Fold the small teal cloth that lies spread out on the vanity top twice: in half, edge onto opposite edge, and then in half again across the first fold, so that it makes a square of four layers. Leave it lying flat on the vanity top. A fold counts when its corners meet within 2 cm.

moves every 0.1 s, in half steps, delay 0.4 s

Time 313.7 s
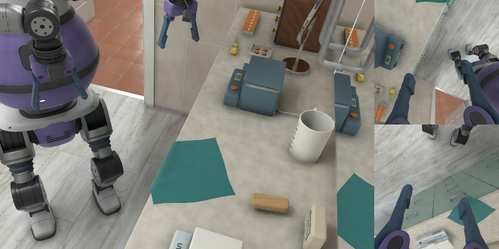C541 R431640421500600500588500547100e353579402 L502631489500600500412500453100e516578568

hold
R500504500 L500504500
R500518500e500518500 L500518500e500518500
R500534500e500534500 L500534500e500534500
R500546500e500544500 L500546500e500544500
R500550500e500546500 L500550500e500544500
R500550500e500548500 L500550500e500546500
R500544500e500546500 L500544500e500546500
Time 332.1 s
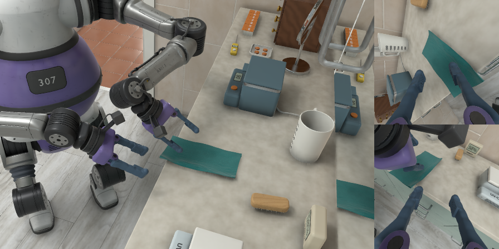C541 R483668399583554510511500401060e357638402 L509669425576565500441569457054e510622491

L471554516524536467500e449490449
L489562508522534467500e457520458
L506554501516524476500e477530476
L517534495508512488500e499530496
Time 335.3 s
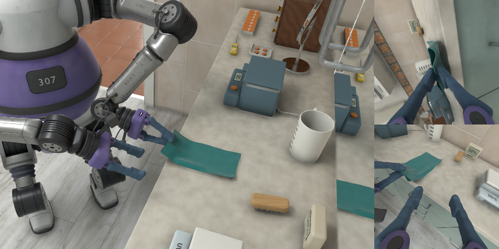C541 R483668398584553511514500401060e357638402 L502679431592526472475596508002e500610481

L498466500514500548500e538452566
L494462501514500552500e539460572
L493464504517500554500
L493468504517500554500
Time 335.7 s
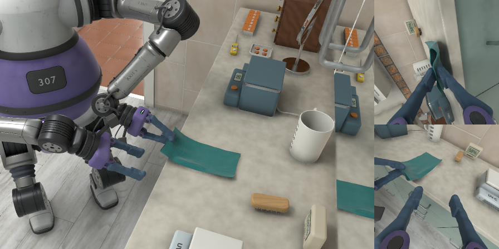C541 R483668398584553511514500401060e357639402 L502677431588539473463592512002e504605487

L492474502516500552500
L492480502514500550500
L492488502512500542500
L495494503507500525500
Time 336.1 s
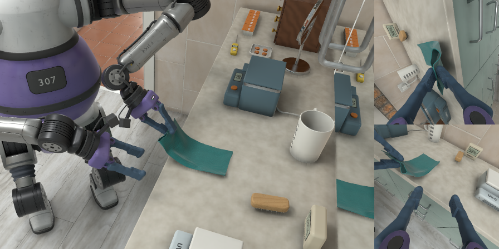C541 R483668398584553511514500401060e357638402 L501669432566572480431569522002e512598502

hold
hold
L500500500502500500500
hold
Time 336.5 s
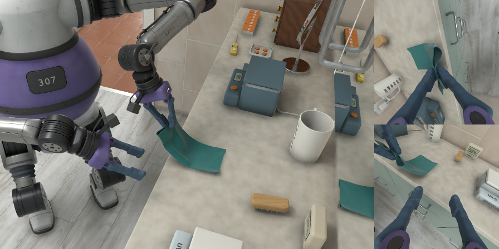C541 R483668398584553511514500401060e357638402 L499665432537592488412539527002e515599509

hold
hold
hold
hold
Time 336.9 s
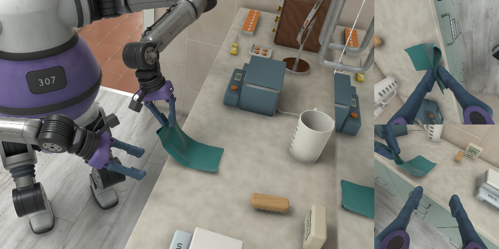C541 R483668398584553511514500401060e357638402 L499665432536593489412538528002e515599509

hold
hold
hold
hold
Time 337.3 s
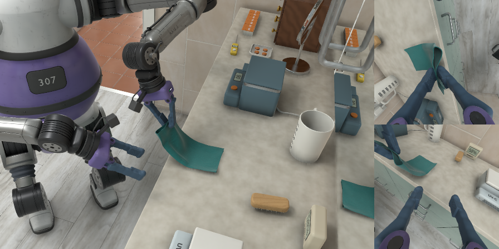C541 R483668398584553511514500401060e357638402 L499665432536593489412538528002e515599509

hold
hold
hold
hold
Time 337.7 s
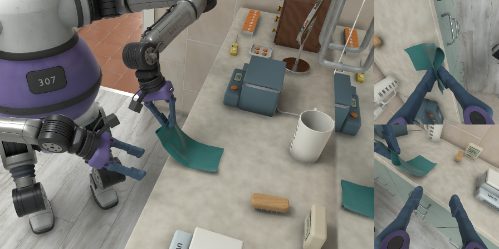C541 R483668398584553511514500401060e357638402 L499665432536593489412538528002e515599509

hold
hold
hold
hold
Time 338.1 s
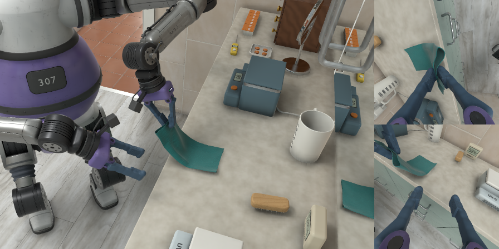C541 R483668398584553511514500401060e357638402 L499665432536593489412538528002e515599509

hold
hold
hold
hold
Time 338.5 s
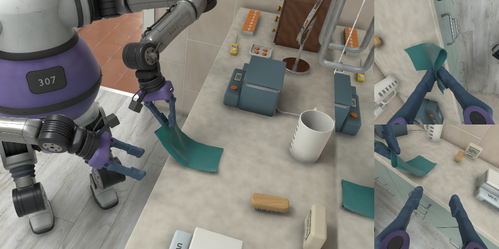C541 R483668398584553511514500401060e357638402 L499665432536593489412538528002e515599509

hold
hold
hold
hold
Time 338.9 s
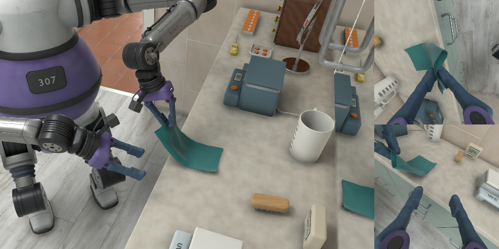C541 R483668398584553511514500401060e357638402 L499665432536593489412538528002e515599509

hold
hold
hold
hold
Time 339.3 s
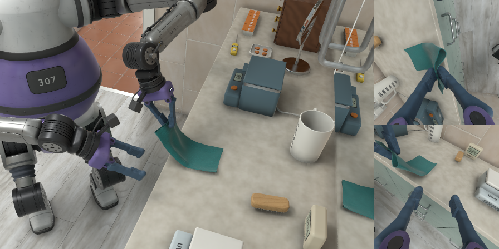C541 R483668398584553511514500401060e357638402 L499665432536593489412538528002e515599509

hold
hold
hold
hold
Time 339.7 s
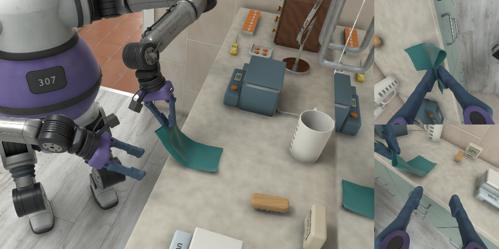C541 R483668398584553511514500401060e357638402 L499665432536593489412538528002e515599509

hold
hold
hold
hold
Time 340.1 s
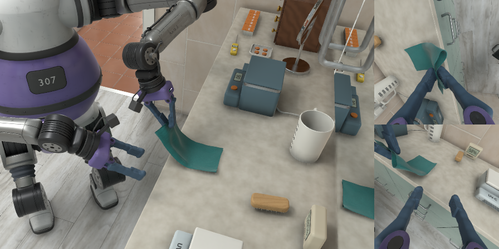C541 R483668398584553511514500401060e357638402 L499665432536593489412538528002e515599509

hold
hold
hold
hold
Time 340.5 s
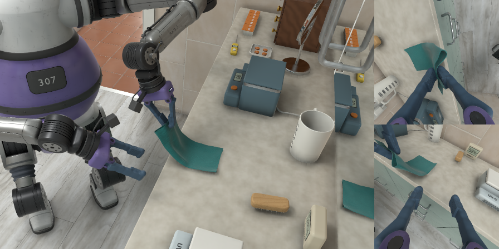C541 R483668398584553511514500401060e357638402 L499665432536593489412538528002e515599509

hold
hold
hold
hold
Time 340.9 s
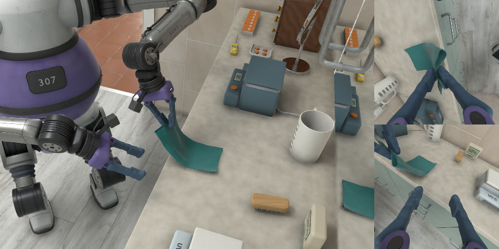C541 R483668398584553511514500401060e357638402 L499665432536593489412538528002e515599509

hold
hold
hold
hold
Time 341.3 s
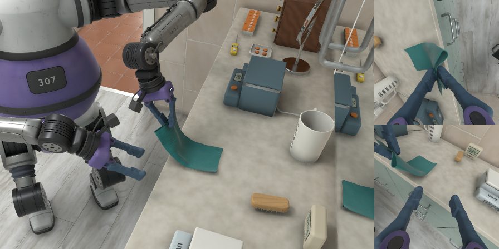C541 R483668398584553511514500401060e357638402 L499665432536593489412538528002e515599509

hold
hold
hold
hold
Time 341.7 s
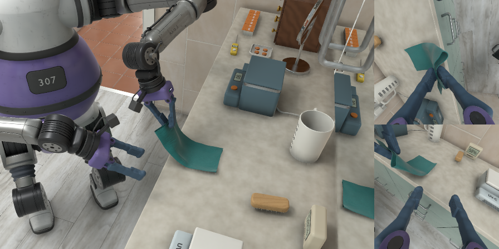C541 R483668398584553511514500401060e357638402 L499665432536593489412538528002e515599509

hold
hold
hold
hold
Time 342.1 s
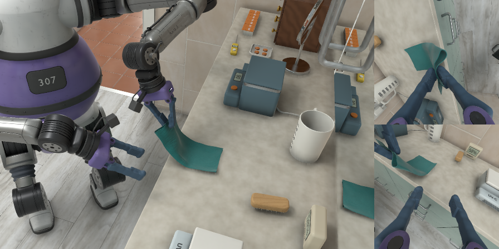C541 R483668398584553511514500401060e357638402 L499665432536593489412538528002e515599509

hold
hold
hold
hold
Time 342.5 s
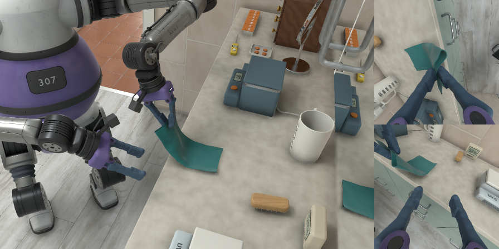C541 R483668398584553511514500401060e357638402 L499665432536593489412538528002e515599509

hold
hold
hold
hold
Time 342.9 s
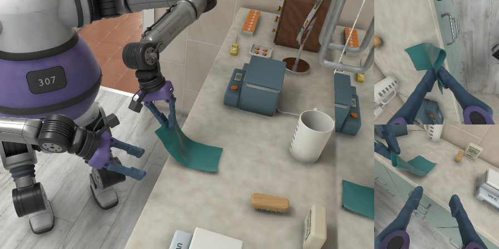C541 R483668398584553511514500401060e357638402 L499665432536593489412538528002e515599509

hold
hold
hold
hold
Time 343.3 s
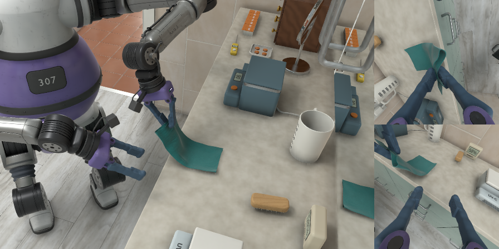C541 R483668398584553511514500401060e357638402 L499665432536593489412538528002e515599509

hold
hold
hold
hold
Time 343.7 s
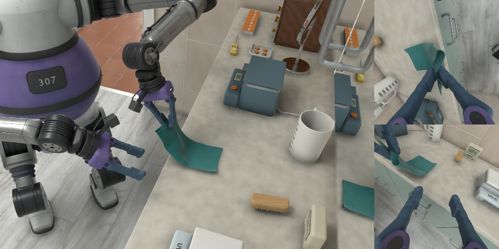C541 R483668398584553511514500401060e357638402 L499665432536593489412538528002e515599509

hold
hold
hold
hold
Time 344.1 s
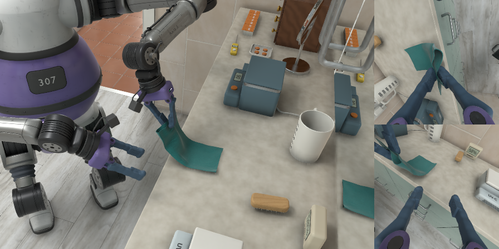C541 R483668398584553511514500401060e357638402 L499665432536593489412538528002e515599509

R515502515500504500500 L515498495502500508500
R531504531500510502500 L535498489504500518500
R544504546500514502500 L550502486507500525500
R549504553498516502500 L556506485510500531500
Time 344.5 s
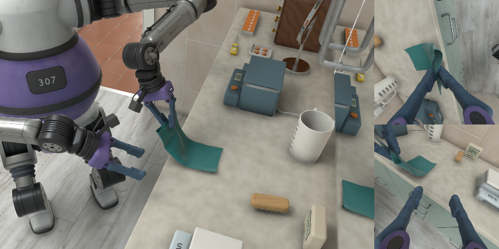C541 R483668398584553511514500401060e357638402 L499665432536593489412538528002e515599509

R552506559499518504500 L560514482511498533500
R553504561501520504500 L560526484509500535500
R554506559501520504500 L556534483509500535500
R554506555501520504500 L552540484511500533500e488534460
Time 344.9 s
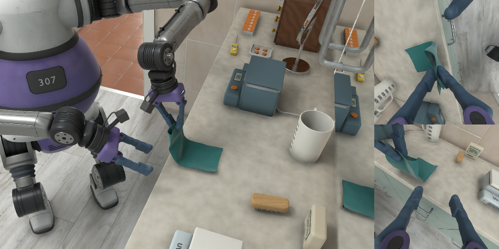C541 R490668406584554505506500400060e365634405 L507665430522597493407523529002e517603510

R555510552500518502500 L546542485510500529500e482534451
R558512548500518502500 L542540488507500527500
R551512533500516502500 L536536489507500525500
R540516517500512502500 L531532492506498521500
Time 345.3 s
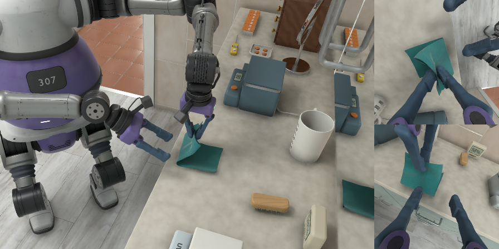C541 R502670419582557493492500400060e379632414 L520671426495600501404495529002e516611504

R521532504 L521526494505498515500
R507544503 L514520497504500509500
R500542500 L506510499
R500532500 L502504500500500502500
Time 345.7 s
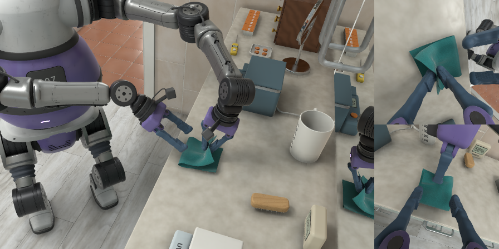C541 R514672427579558483479500402060e392633426 L528679424474596508408473528002e509620491

R500520500
R500512500 L502500498500500500518
L502498498499500496500
L504500499499500494500
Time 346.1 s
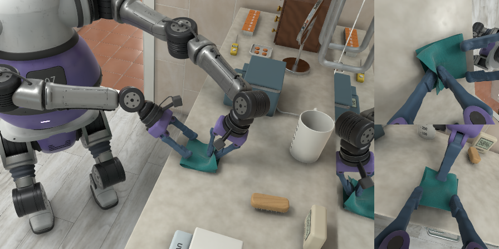C541 R515681428579559482478500402060e393638429 L530683423468594510410467528002e504625484

L512500498498500490500
L515500495497500484500
L517502495494500481500
R500506500 L520504496492500479500
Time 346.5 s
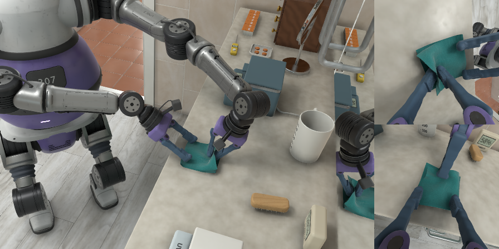C541 R515682428579558482478501402060e393639429 L531682423469595509409468528012e505624485

L519502494491500477500
L517500495494500479500
L511498496
hold
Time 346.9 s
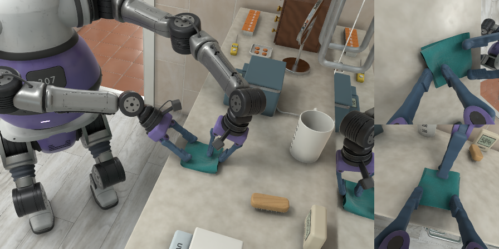C541 R515682428579558483478501402060e393639429 L534683422481598506406480529020e509621491

hold
hold
R498498500498502502500 L502482500496498493506
R495488497496502503500 L504460499496498489520e510466518
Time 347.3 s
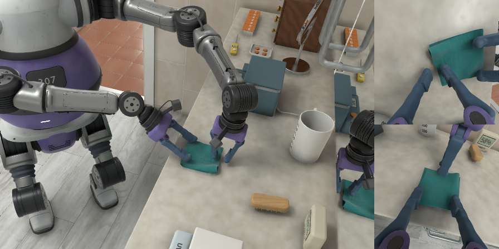C541 R515682428579558483478501402060e393639429 L537682421492600502405492529020e511619493

R486460489496500503500 L498436502496500491500e506452521
R472434473 L488420502498500492525e504454520
R450428453 L481416506e502458518
R435436438e433460428 L475424507
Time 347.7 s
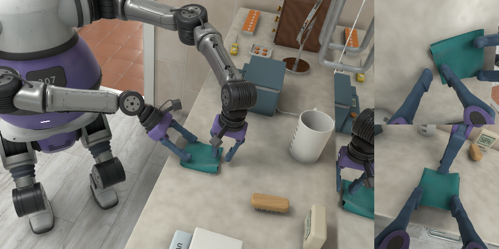C541 R515681428579559481477500403060e393638429 L537678421497600501404497529024e512616496

R432452434e430468434 L475442507
R440468445e437478449 L477460507
R465486468 L487480505
R489496488
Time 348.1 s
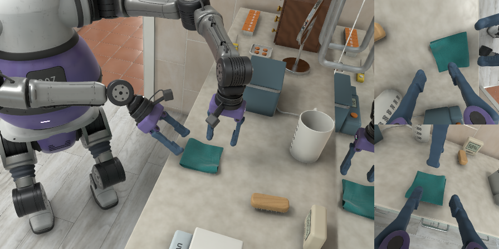C541 R505667418578559481477499403060e383630416 L533661422501600500404501529049e513606500

hold
hold
L500520488500502500460
L499544474500502500460
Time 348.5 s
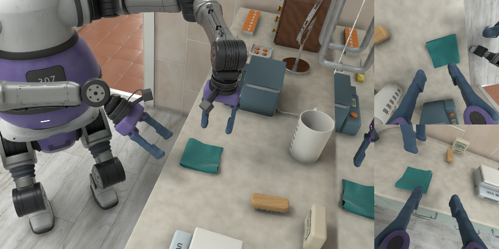C541 R497663411578559481478499403060e374627409 L530656423500600500404500529049e513603501

L498566462500500500460
L498574458
L499566465500500500469
L500554478
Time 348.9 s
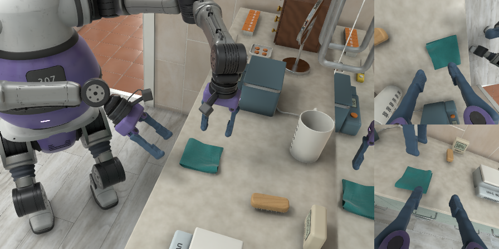C541 R497663411578559481477499403060e374627410 L530660420500600500404500529049e512605498

L500550490
L500550498
L500540500
L500528500
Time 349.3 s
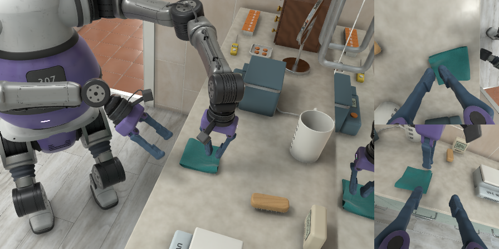C541 R497663411578559481477499403060e374627410 L530675413499600501404499529009e508614489

L502518500
L500512500
hold
hold
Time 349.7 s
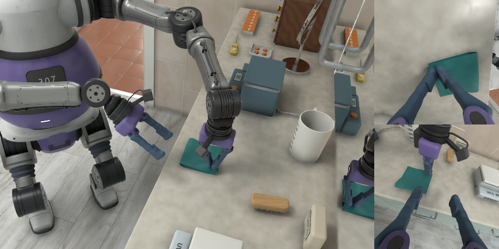C541 R497663411578559481477499403060e374627410 L530683413500600500404500529000e508618489

hold
L502488502
L502472502500500500520e499478504
L500446500
L500422498500500500540
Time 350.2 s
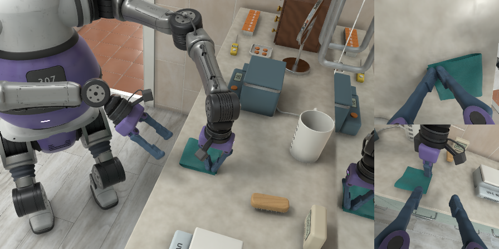C541 R497663411578559481477499403060e374627410 L530685413500600500404500529000e508619489

L500412500
L500414500500500500519
L500428500
L500446500
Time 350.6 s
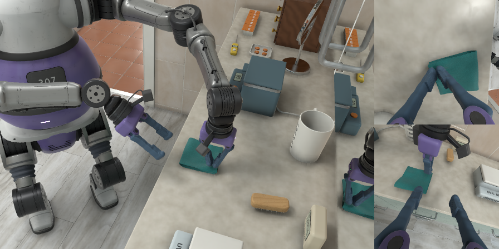C541 R497663411578559481477499403060e374627409 L530676413500600500404500529018e508613489

L500470500
hold
hold
hold
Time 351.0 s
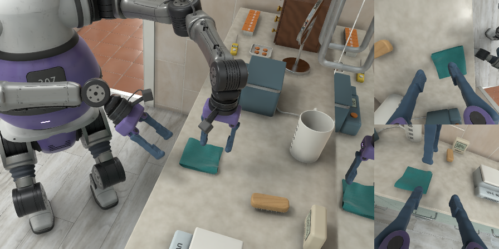C541 R497663411578559481477499403060e374627409 L530659413500600500404500529050e506607489

hold
hold
hold
hold
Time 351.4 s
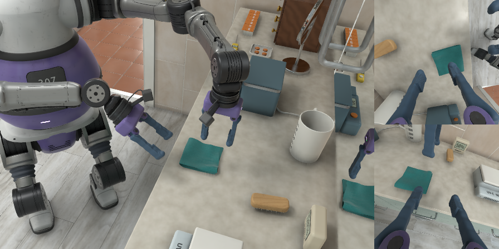C541 R497663411578559481477499403060e374627409 L530657413500600500404500529050e506607489

hold
hold
hold
hold
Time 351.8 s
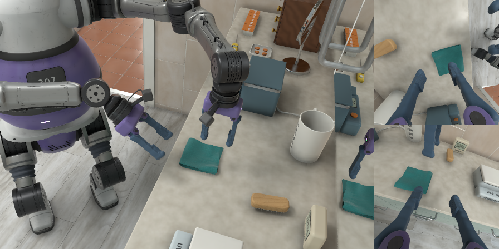C541 R497663411578559481477499403060e374627409 L530657413500600500404500529050e506607489

hold
hold
hold
hold
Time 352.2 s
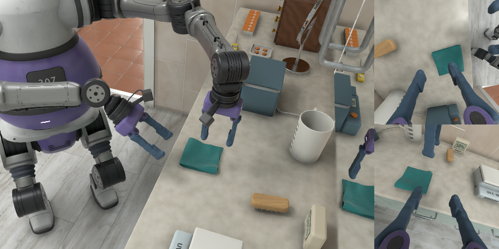C541 R497663411578559481477499403060e374627409 L530657413500600500404500529050e506607489

done
